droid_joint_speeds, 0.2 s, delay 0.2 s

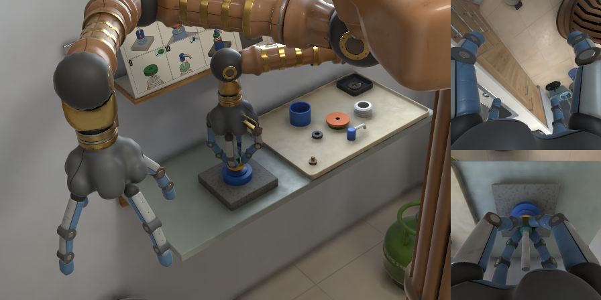R joints -35 62 -71 57 57 -89 19, 446 434 95, 0 0 -100, 38 93 0, 25, tips 0 -22 178, 22 0 178, 0 23 178, -22 0 178. L joints 51 92 80 119 -96 -97 -46, -64 729 400, 0 0 -100, 57 -82 0, 195, tips 0 110 179, 110 0 179, 0 -110 179, -110 0 179. Torso joints 406. Camera -844 660 1107, 79 -12 -60, -21 -97 -8

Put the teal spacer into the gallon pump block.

[0.01, 0.01, 0.01, 0.04, 0.00, -0.04, 0.02, 0.80, 0.000, 0.000, 0.000, 0.000, 0.000, 0.000, 0.000, 0.000, 0.000, 0.000, 0.000, 0.000, 0.00, 0.00, 0.00, 0.00, 0.00, 0.00, 0.00, 0.00, 0.000, 0.000, 0.000, 0.000, 0.000, 0.000, 0.000, 0.000, 0.000, 0.000, 0.000, 0.000, 0.000]
